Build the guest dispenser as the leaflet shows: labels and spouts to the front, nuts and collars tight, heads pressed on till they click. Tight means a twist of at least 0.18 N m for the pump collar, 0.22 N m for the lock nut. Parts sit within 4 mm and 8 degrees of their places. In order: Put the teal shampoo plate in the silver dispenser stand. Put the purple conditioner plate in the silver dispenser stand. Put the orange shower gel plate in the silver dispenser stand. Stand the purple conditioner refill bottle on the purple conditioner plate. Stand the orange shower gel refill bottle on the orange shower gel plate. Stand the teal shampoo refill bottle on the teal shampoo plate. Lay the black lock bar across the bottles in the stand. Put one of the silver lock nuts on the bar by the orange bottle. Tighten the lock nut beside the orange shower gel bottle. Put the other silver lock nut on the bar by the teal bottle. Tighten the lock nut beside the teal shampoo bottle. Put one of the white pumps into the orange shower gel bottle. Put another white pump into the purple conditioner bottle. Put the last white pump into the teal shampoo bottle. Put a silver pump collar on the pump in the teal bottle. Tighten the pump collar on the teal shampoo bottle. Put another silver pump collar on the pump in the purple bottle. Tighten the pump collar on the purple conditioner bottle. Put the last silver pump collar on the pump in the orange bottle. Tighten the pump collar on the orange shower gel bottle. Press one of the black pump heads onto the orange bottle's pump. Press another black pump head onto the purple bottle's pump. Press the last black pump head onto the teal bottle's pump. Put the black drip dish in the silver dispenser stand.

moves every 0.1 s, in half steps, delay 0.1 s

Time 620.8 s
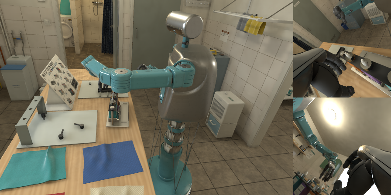C530 R493635565449537423479407469022t517521606i517572608m506544574e584655586 L439637502500600500476500403042t515482624i524424625m506425625e477586428

L467504452500462500500
L466506453500462500500
L467508452500460500500e515490463
L469506450500460500500
L469506450500462500500
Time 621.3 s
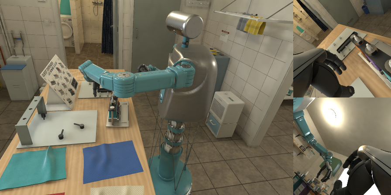C530 R493635565449537423479407469022t517521606i517573608m506544574e584655586 L431638489500600500513500401042t515482624i524424625m506425625e482585417

L469506453500462500500
L467506452500462500500
L467506452499460502500
L469506453499460502500
L468506455500462500500
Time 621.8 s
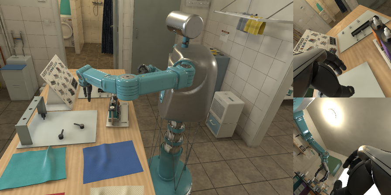C530 R493635565449537423479407469022t517521606i517573608m506544574e584655586 L422640476500600500547500412042t515482624i524424625m506425625e486584409

L468508455500462500500e509488486
L469514453500460500500
L470518452499460502500i500499500m500499500
L470522452499462502500t500496500i500501500m500501500
L470524452500462500500t500499500m500500501
